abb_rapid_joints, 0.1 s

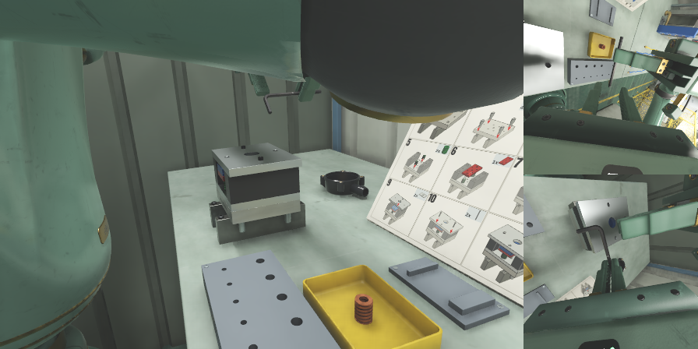R joints 83 37 -62 106 -102 82 41, 472 -27 274, -1 71 -71, 0 71 71, 5. L joints 126 39 -111 118 138 -41 73, 417 2 296, 0 -71 -70, 0 -70 71, 32. Torso joints 303. Base. Camera 265 -479 287, 26 92 -27, 95 -29 -7
T_ROB_R: MoveAbsJ [82.9,36.7,-62.2,106.3,-102.3,82.4,41.4], vmax, fine, tool0;
T_ROB_R: g_MoveTo 4.7;
T_ROB_L: MoveAbsJ [126.2,38.5,-110.5,118.1,138.3,-41.4,72.9], vmax, fine, tool0;
T_ROB_L: g_MoveTo 32.3;
Set_torso [302.7];
Set_base [0.0,0.0,0.0];

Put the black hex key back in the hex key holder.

T_ROB_R: MoveAbsJ [82.8,37.0,-62.2,106.3,-102.1,82.5,41.0], vmax, fine, tool0;
T_ROB_R: g_MoveTo 0.0;
T_ROB_L: MoveAbsJ [126.3,39.0,-110.2,117.9,139.0,-42.2,72.7], vmax, fine, tool0;
T_ROB_L: g_MoveTo 38.3;
Set_base [0.1,0.2,0.0];
